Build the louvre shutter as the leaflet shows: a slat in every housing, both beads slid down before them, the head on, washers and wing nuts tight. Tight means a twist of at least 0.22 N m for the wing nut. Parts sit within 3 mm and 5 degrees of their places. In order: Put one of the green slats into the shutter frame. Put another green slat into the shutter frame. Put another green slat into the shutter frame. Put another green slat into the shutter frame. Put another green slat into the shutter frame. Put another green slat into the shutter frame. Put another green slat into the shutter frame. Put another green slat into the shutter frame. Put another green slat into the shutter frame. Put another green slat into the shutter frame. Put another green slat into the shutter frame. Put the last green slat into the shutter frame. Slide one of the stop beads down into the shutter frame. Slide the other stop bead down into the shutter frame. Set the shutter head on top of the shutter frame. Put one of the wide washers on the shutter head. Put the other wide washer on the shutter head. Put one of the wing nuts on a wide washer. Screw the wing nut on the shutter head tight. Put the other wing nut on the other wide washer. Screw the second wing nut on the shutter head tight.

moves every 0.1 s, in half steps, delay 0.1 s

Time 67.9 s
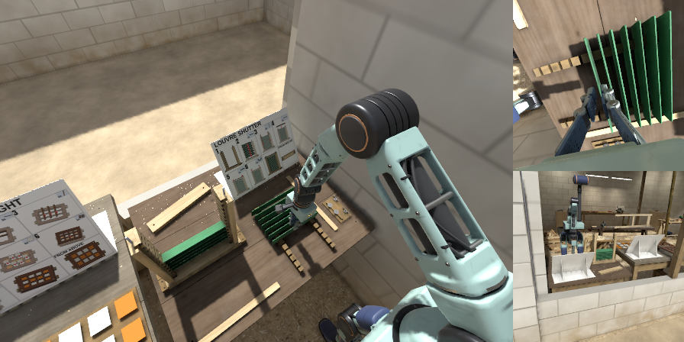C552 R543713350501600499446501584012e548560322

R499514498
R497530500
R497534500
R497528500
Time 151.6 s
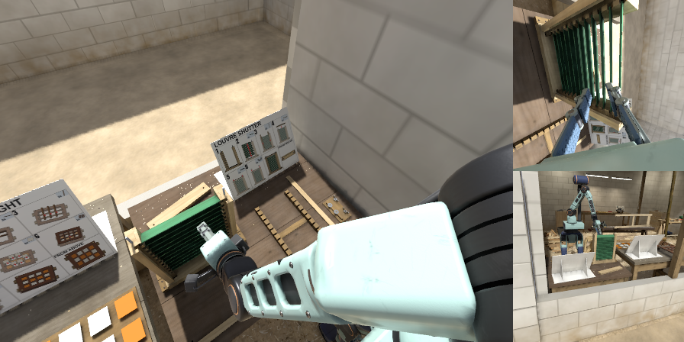C552 R472651314458568561444428542034e537525259

R562542530490482468500
R561544531490482468500
R560546537491480470500
R560548544489478471500
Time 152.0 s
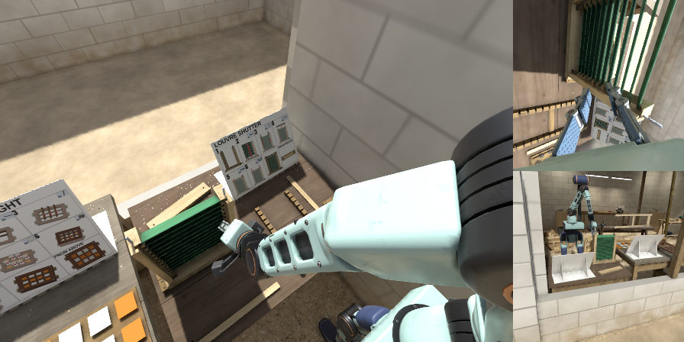C552 R485660320468581550424447537034e539524264

R559548549491476472500
R557548553492474474500
R556552559490474475500
R554554567490472478500
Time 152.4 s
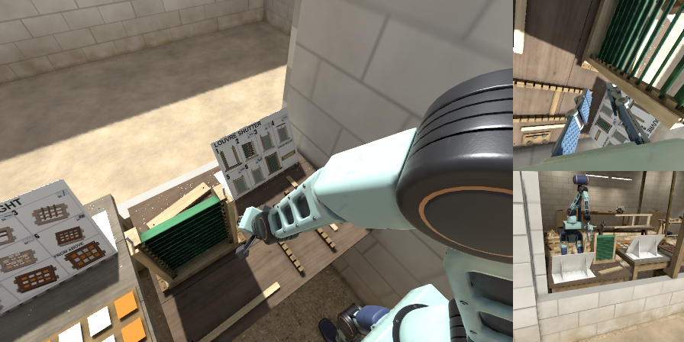C552 R498670330477589539409466525034e538528275

R553554573491470480500
R550552575490470482500
R545552578491470484500
R544552584490470485500
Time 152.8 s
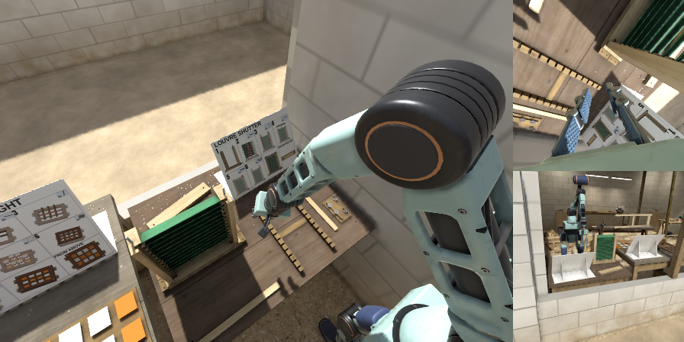C552 R510682345485595527402483506034e540537294

R539550585491470487500
R538550586492470489500
R537550584492470491500
R537552589492470491500
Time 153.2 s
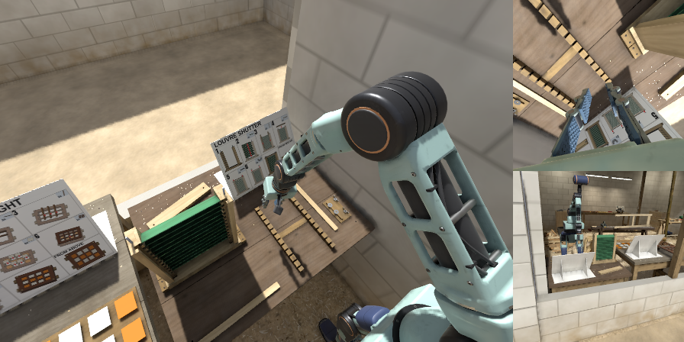C552 R519693363490598516402493484034e544549312

R538552590490468490500
R535550585490470490500
R537552589492470491500
R537554591492470491500
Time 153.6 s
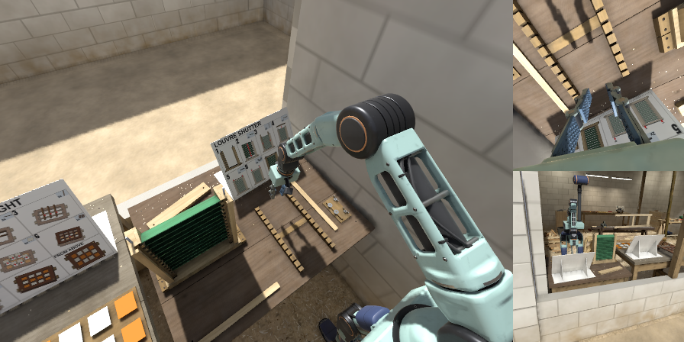C552 R528705382495600506408498461034e551567326

R530552574494476492500
R518552546499484496500
R508540521502492499500
R500520507
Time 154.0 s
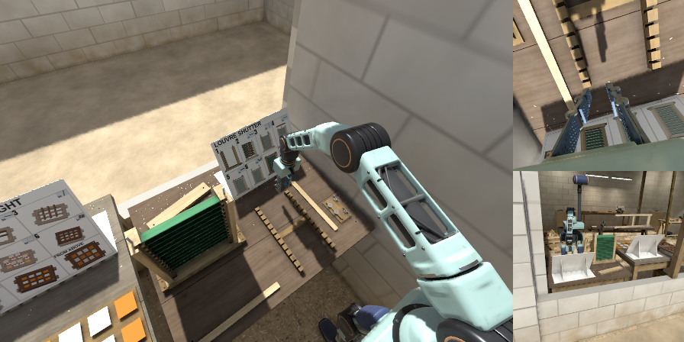C552 R535716397500600499416500445034e556589334

hold
hold
hold
hold
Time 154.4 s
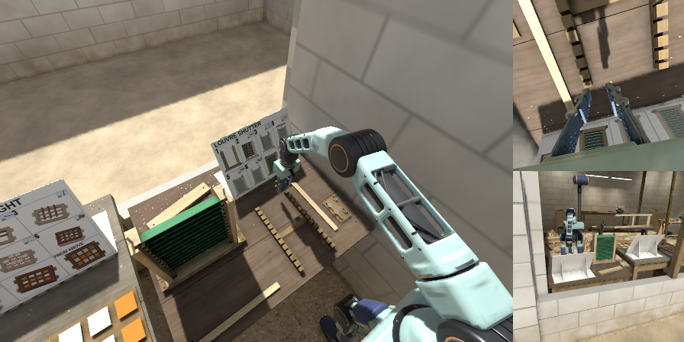C552 R535719398500600500417500444034e556592335

hold
B503495499
B509488498
B515480498
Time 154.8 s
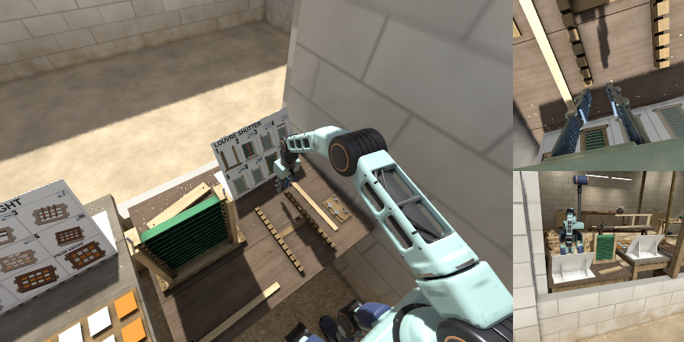C552 R536718399500600500417500445034e556592335

B520474497
B522470496
B523470496
B520473497
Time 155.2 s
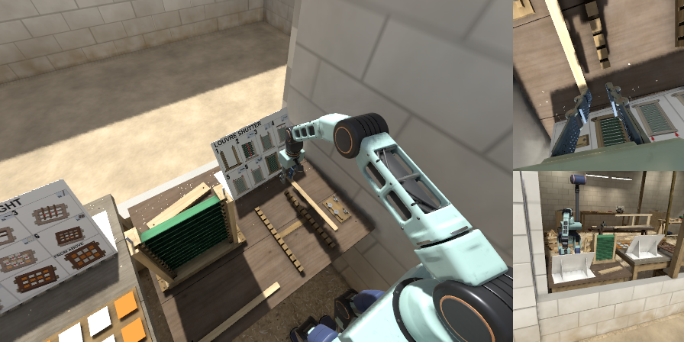C552 R542718413500600500416500445034e561592348

B516478497
B511485498
hold
R500500500
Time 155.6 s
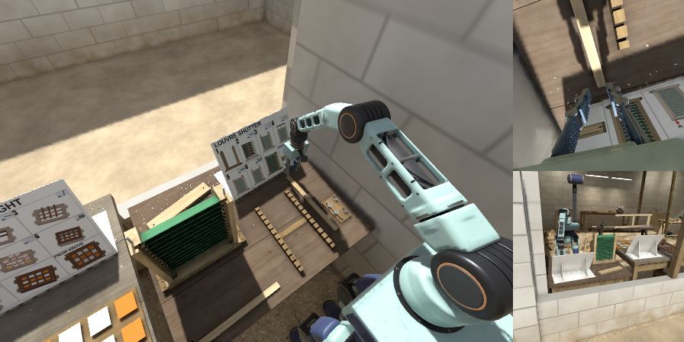C552 R547719424500600500416500446034e566592360

hold
hold
hold
hold
